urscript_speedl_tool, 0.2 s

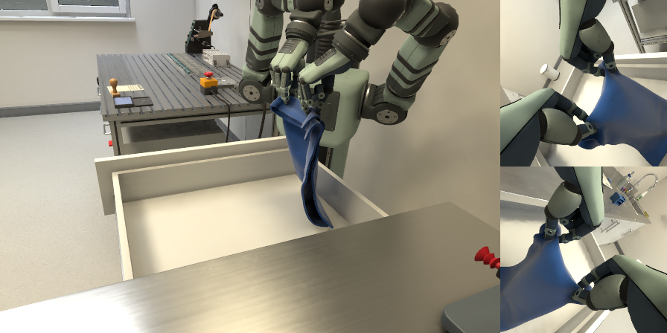R 92 196 709, 10 99 4, -67 10 -73, 0, tips 12 37 104, 13 51 105, 6 38 53, -8 36 47. L 131 197 626, 10 99 5, 99 -10 -6, 0, tips 13 -36 104, 13 -51 105, 6 -38 53, -8 -36 47. Camera 1221, 2 45 89, 100 -4 0

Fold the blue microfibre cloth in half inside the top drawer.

speedl(in_tool([-0.064, 0.130, 0.029, -0.24, -0.08, 0.00]), a=5) # right
rq_move(255) # right
set_thumb([0.000, 0.000, 0.000]) # right
set_index([0.000, 0.000, 0.000]) # right
set_middle([0.000, 0.000, 0.000]) # right
set_ring([0.000, 0.000, 0.000]) # right
speedl(in_tool([-0.061, -0.133, 0.026, 0.24, -0.08, 0.01]), a=5) # left
rq_move(255) # left
set_thumb([0.000, 0.000, 0.000]) # left
set_index([0.000, 0.000, 0.000]) # left
set_middle([0.000, 0.000, 0.000]) # left
set_ring([0.000, 0.000, 0.000]) # left
